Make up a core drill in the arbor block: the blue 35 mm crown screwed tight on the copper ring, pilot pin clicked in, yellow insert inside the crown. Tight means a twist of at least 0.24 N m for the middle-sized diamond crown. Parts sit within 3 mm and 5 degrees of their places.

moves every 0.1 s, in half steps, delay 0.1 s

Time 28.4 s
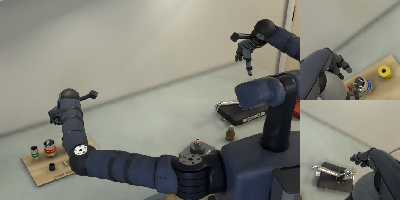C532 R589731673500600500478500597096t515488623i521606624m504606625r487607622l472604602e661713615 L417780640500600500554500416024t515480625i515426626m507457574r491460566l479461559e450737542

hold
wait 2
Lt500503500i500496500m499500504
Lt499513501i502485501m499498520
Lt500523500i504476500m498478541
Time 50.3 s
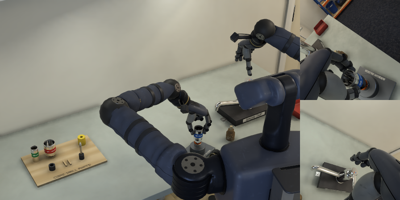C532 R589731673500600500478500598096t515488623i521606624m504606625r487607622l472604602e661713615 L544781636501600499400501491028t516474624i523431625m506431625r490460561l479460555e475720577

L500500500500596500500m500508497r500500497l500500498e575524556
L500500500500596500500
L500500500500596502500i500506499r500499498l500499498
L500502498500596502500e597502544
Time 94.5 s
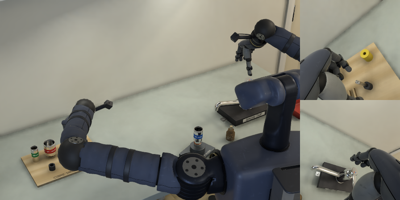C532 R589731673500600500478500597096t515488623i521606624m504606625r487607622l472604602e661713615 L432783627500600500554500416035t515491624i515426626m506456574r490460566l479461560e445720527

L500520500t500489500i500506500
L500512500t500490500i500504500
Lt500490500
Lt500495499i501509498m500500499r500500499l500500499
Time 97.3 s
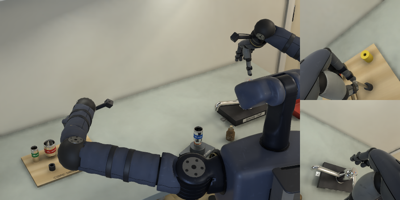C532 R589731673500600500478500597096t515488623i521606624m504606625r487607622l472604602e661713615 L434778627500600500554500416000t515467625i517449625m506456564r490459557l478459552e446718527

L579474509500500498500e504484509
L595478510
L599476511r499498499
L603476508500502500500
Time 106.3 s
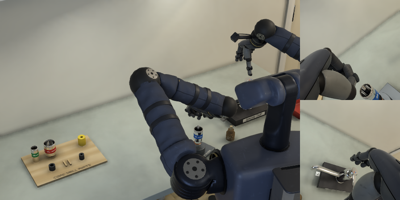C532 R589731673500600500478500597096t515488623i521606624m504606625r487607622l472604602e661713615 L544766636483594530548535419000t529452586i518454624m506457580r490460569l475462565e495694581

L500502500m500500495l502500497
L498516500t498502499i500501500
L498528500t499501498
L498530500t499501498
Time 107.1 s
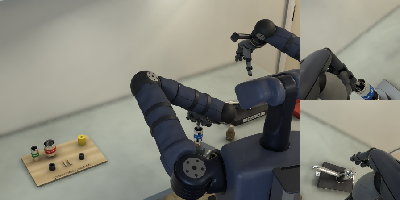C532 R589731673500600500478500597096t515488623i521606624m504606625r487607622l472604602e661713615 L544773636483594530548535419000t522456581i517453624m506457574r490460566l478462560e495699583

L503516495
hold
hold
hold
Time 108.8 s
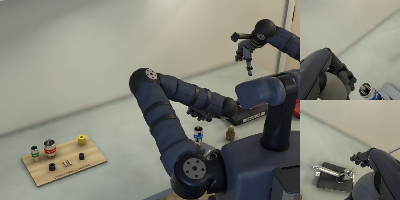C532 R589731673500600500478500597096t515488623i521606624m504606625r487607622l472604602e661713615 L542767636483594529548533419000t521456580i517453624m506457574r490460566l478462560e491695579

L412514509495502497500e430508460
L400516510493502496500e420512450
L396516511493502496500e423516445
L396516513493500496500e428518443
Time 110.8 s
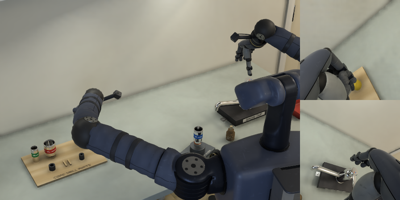C532 R589731673500600500478500597096t515488623i521606624m504606625r487607622l472604602e661713615 L436784650500600501546501411000t521456580i517453624m506457574r490460566l478462560e453718549

L467502502
L484500500500500500500
hold
hold
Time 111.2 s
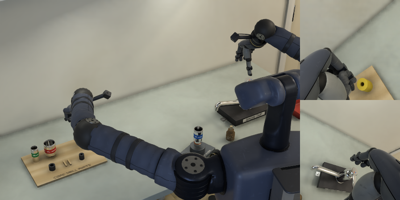C532 R589731673500600500478500597096t515488623i521606624m504606625r487607622l472604602e661713615 L430785650500600500546500411000t521456580i517453624m506457574r490460566l478462560e453720551

hold
Lt499500502i499496501
Lt499501516i498482504
Lt497518537i497463504
Lt495546540i498453500l501500500
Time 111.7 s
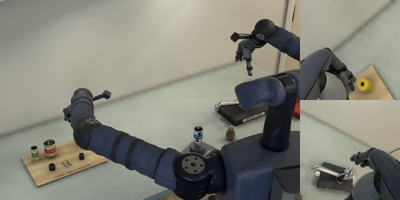C532 R589731673500600500478500597096t515488623i521606624m504606625r487607622l472604602e661713615 L430785650500600500546500411000t520456591i516442627m506457574r490460566l478462560e453720550

Lt496550524i500460495
Lt498536505l501499500
Lt499516498
Lt499507498
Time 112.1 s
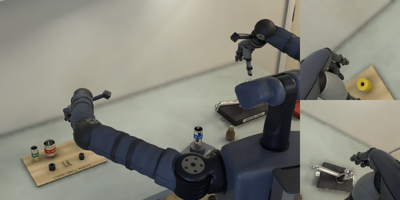C532 R589731673500600500478500597096t515488623i521606624m504606625r487607622l472604602e661713615 L430785650500600500546500411065t516508624i515399625m506457574r490460566l478461560e453720550

hold
L500500500t500495501i500501500
L500510500t500486501i500510500
L500522500t500484501i500509500e503500505
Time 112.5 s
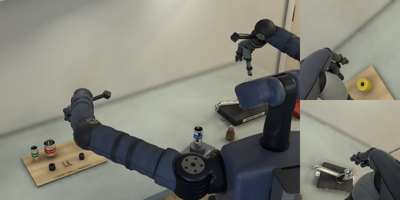C532 R589731673500600500478500597096t515488623i521606624m504606625r487607622l472604602e661713615 L430785650500600500546500411067t515511623i515400626m506457574r490460566l479461560e453720550

L500530500t500488500i500507499
L500530500t500488500i500509499
L500530498t500487500i500511500
L500530500t500495500i500511500
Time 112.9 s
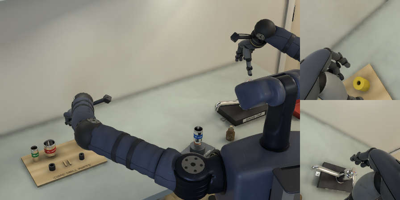C532 R589731673500600500478500597096t515488623i521606624m504606625r487607622l472604602e661713615 L430790650500600500546500411043t515493624i515413625m506457574r490460566l479461560e454721552

L500528500t500497500i500505500
L500524498t500498500i500503500
L500514498
Lt500499500i500503500
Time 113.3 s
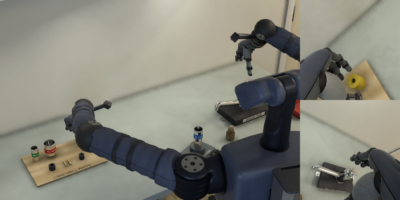C532 R589731673500600500478500597096t515488623i521606624m504606625r487607622l472604602e661713615 L430797650500600500546500411030t515485624i515423625m506457574r490460566l479461560e454724553

Lt500493499i500509499m500500498r500500499l500500498
Lt500499500i499500500m500499500r500500501l501500500
Lt500499500i500501500r500500501
L500500500500498500500t500492500i500508500m500500501l500500501
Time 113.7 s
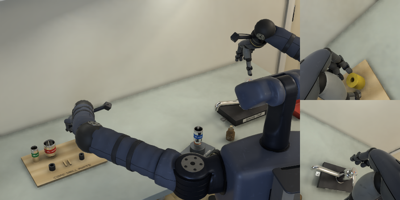C532 R589731673500600500478500597096t515488623i521606624m504606625r487607622l472604602e661713615 L430797650500600500546500411025t515481624i515427625m506456574r490460566l479461559e454724553

L500500500500494500500t500489500i500512500
Lt500489500i500505500
Lt500501500i500501500
Lt500497499i501506498m500500499r500500499l500500499
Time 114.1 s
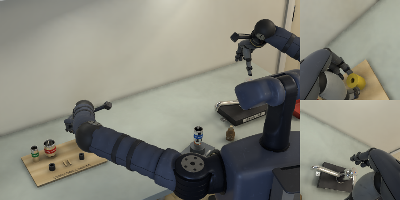C532 R589731673500600500478500597096t515488623i521606624m504606625r487607622l472604602e661713615 L430797650500600500549500413015t515474625i515432626m506457574r490460567l478461560e454724553

L500498500t501493498i502512497m500500497r500500497l501500497
L504486501t501489497i502512497
L512470499m500500497r500500497l501499497
L540464496t501488497i501511497m500500497r500500497
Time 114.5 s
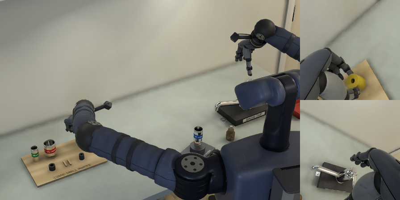C532 R589731673500600500478500597096t515488623i521606624m504606625r487607622l472604602e661713615 L431795650500600500549500413014t515475624i516435625m506457572r490460564l479461557e454723552

L570468491m500500497r500500497l500500498
L592468488m500500497r500500497l500500498
L604468487
L608468488m500500497r500499497l500499498
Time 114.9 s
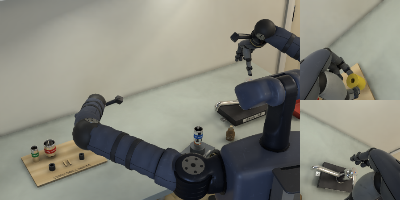C532 R589731673500600500478500597096t515488623i521606624m504606625r487607622l472604602e661713615 L446788648500600501549501413014t515474624i515435625m507456568r490460560l479460554e453717548

L609468490
L609468490m500500497r500499498l500499498
L608468488
L610468485m500499498r499499499l500499498
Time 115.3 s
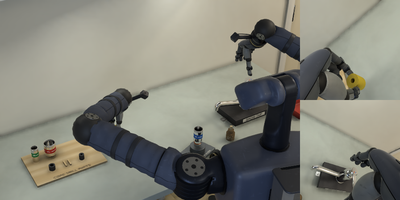C532 R589731673500600500478500597096t515488623i521606624m504606625r487607622l472604602e661713615 L470781645500600501549501413014t515474624i515435625m507456564r490459557l478459552e454713550

L610466487e524472531
L609468490e529468536
L608472488r500499499e534470539
L610474485e539470542
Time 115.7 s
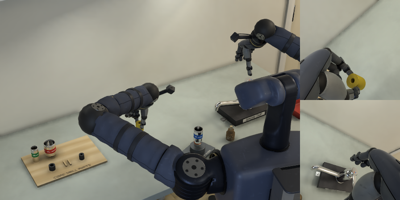C532 R589731673500600500478500597096t515488623i521606624m504606625r487607622l472604602e661713615 L494774643500600501549501413015t515474624i515435625m507455563r490458557l478458551e460707557

L608472486
L608470488
L609470492
L607470492e563468546
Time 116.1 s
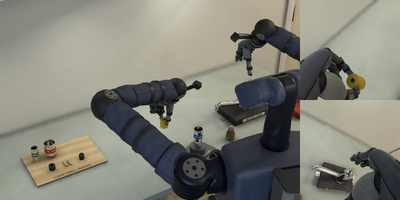C532 R589731673500600500478500597096t515488623i521606624m504606625r487607622l472604602e661713615 L517768640500600501549500413015t515474624i515435625m507455563r490458556l478458551e471701567

L602470489
L590472488
L574480490
L552494493
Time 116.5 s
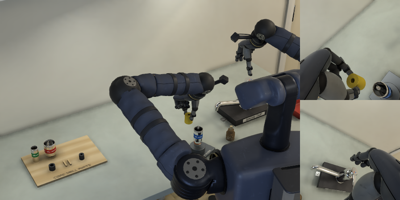C532 R589731673500600500478500598096t515488623i521606624m504606625r487607622l472604602e661713615 L538762638500600500549500413015t515474624i515435625m507455563r490458556l478458551e483696575

L532506494
L516510496
hold
hold
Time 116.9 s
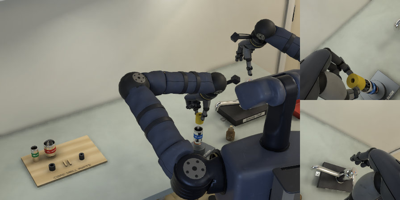C532 R589731673500600500478500597096t515488623i521606624m504606625r487607622l472604602e661713615 L545763637500600500549500413015t515474624i515435625m507455563r490458556l478458551e487696578

hold
L496512501
L493524504
L494530501e501508504
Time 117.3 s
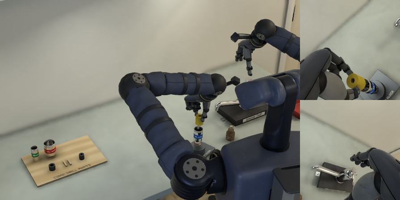C532 R589731673500600500478500597096t515488623i521606624m504606625r487607622l472604602e661713615 L544765637500600500549500413015t515474624i515435625m507455563r490458556l478458551e486698578

L500528498
L501530498
L501532498
L500532498
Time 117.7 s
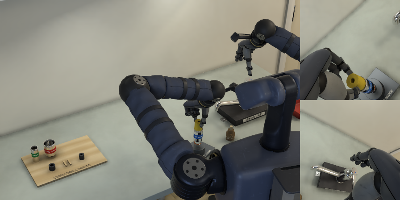C532 R589731673500600500478500598096t515488623i521606624m504606625r487607622l472604602e661713615 L544772637500600500549500413015t515474624i515435625m507455563r490458556l478458551e486700579

L498526499
L498516499
hold
hold
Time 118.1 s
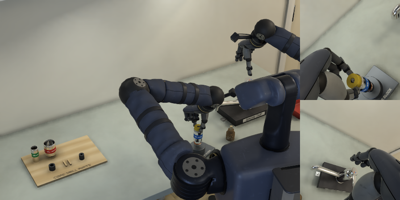C532 R589731673500600500478500597096t515488623i521606624m504606625r487607622l472604602e661713615 L543776637500600500549500413015t515474624i515435625m507455563r490458556l478458551e486702580

hold
Lt501491498i501508498
L500494500t500497499i500503499
L500480500t500501500i500499500
L500462498t500502500i500498500
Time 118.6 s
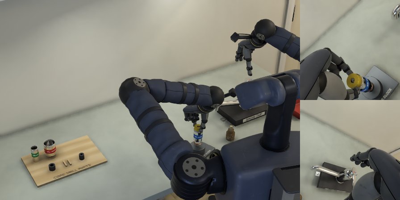C532 R589731673500600500478500597096t515488623i521606624m504606625r487607622l472604602e661713615 L543775637500600500549500413016t515475624i515434625m507455563r490458556l478458551e486702580

L499444488t500503500i500497500e496466483
L497434478t500504500i500496500e492458475
L496436476t500505500i500493500m500501505r500500503l500502504
L497446478i500494500m500500506r500501504l500501503
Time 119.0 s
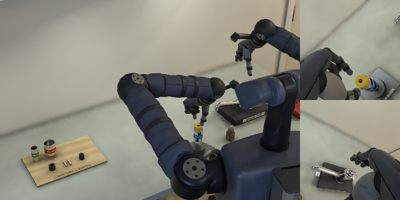C532 R589731673500600500478500597096t515488623i521606624m504606625r487607622l472604602e661713615 L543765634500600501549500413020t515478624i515431625m507455563r490458556l478458551e485696576

L496460483m500500506r500502507l501502506
L497472488m500500506r500500504l500500503
L501484494r500500503l500500503
Lm500500503r500500502l500500502
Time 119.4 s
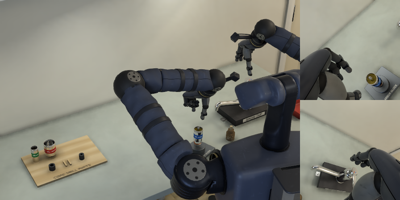C532 R589731673500600500478500597096t515488623i521606624m504606625r487607622l472604602e661713615 L542755630500600501549500413026t515482624i515425625m507456572r490459563l478460556e483691572

hold
Lr500500502
Lr500500501l501500501
Lr500501501
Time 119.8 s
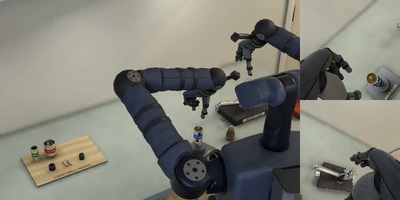C532 R589731673500600500478500597096t515488623i521606624m504606625r487607622l472604602e661713615 L542755630500600500549500413027t515482624i515425625m507456574r490459565l478460558e483691572

Lm500500501r500501501
Ll500501501
hold
hold
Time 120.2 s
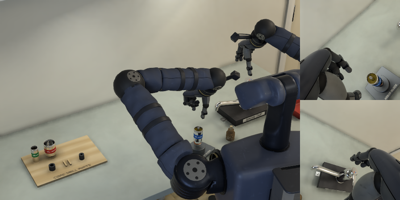C532 R589731673500600500478500597096t515488623i521606624m504606625r487607622l472604602e661713615 L542755630500600500549500413027t515482624i515425625m507456574r490460566l479461559e483691572

done
